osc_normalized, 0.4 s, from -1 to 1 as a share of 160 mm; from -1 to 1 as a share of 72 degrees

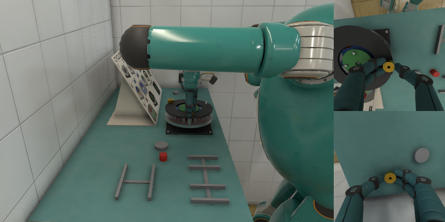R 545 -390 19, 4 2 -100, 93 37 5, 20, tips 0 -19 145, 12 18 147, -12 18 147. L 360 48 93, 3 -3 -100, -30 95 -4, 17, tips 0 18 145, 12 -16 146, -12 -16 145. Base. Camera 41 829 452, 43 -81 -39, -89 -46 0

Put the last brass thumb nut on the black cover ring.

[0.000, 0.000, 0.000, 0.000, 0.000, 0.000, 0.99, 0.000, 0.113, -0.049, 0.000, -0.095, -0.035, 0.000, -0.103, -0.039, -0.012, -0.010, 0.004, 0.007, -0.001, 0.697, 0.66, 0.000, 0.010, 0.001, 0.000, -0.013, 0.001, 0.000, -0.015, 0.001, 0.000, 0.000, 0.000]
